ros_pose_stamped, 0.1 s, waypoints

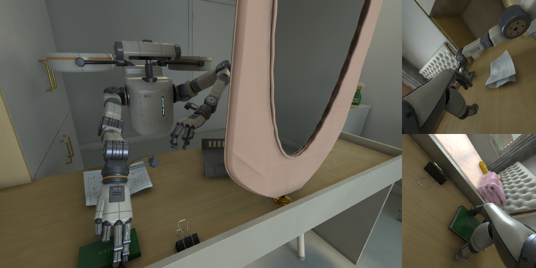R 693 -250 21, 6 -23 -97, 100 0 6, 96, tips 15 -12 123, 24 107 124, 6 107 125, -10 40 66, -21 39 59. L 469 1 135, 20 -39 -90, -41 80 -44, 44, tips 15 -17 124, 23 -76 126, 7 -77 125, -10 -41 66, -22 -40 59. Camera 1089 -229 438, -83 43 -36, 45 89 2
right_pose: {position: {x: 0.6930, y: -0.2498, z: 0.0206}, orientation: {x: 0.703, y: 0.701, z: -0.060, w: 0.101}}
right_gripper: {position: 0.0960}
right_thumb: {thumb_x: 0.0153, thumb_y: -0.0121, thumb_z: 0.1230}
right_index: {index_x: 0.0241, index_y: 0.1067, index_z: 0.1239}
right_middle: {middle_x: 0.0060, middle_y: 0.1067, middle_z: 0.1254}
right_ring: {ring_x: -0.0099, ring_y: 0.0404, ring_z: 0.0663}
right_little: {little_x: -0.0210, little_y: 0.0391, little_z: 0.0594}
left_pose: {position: {x: 0.4687, y: 0.0011, z: 0.1351}, orientation: {x: -0.230, y: 0.947, z: -0.218, w: 0.052}}
left_gripper: {position: 0.0442}
left_thumb: {thumb_x: 0.0153, thumb_y: -0.0169, thumb_z: 0.1240}
left_index: {index_x: 0.0233, index_y: -0.0758, index_z: 0.1255}
left_middle: {middle_x: 0.0066, middle_y: -0.0765, middle_z: 0.1251}
left_ring: {ring_x: -0.0099, ring_y: -0.0407, ring_z: 0.0657}
left_little: {little_x: -0.0217, little_y: -0.0395, little_z: 0.0590}

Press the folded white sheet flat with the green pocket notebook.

right_pose: {position: {x: 0.6929, y: -0.2498, z: 0.0194}, orientation: {x: 0.701, y: 0.704, z: -0.053, w: 0.102}}
right_thumb: {thumb_x: 0.0152, thumb_y: -0.0123, thumb_z: 0.1233}
right_index: {index_x: 0.0240, index_y: 0.1054, index_z: 0.1242}
right_middle: {middle_x: 0.0060, middle_y: 0.1068, middle_z: 0.1254}
right_ring: {ring_x: -0.0100, ring_y: 0.0408, ring_z: 0.0655}
right_little: {little_x: -0.0216, little_y: 0.0389, little_z: 0.0595}
left_pose: {position: {x: 0.4687, y: 0.0010, z: 0.1356}, orientation: {x: -0.234, y: 0.946, z: -0.217, w: 0.052}}
left_gripper: {position: 0.0451}
left_thumb: {thumb_x: 0.0154, thumb_y: -0.0166, thumb_z: 0.1242}
left_ring: {ring_x: -0.0099, ring_y: -0.0407, ring_z: 0.0653}
left_little: {little_x: -0.0211, little_y: -0.0396, little_z: 0.0580}
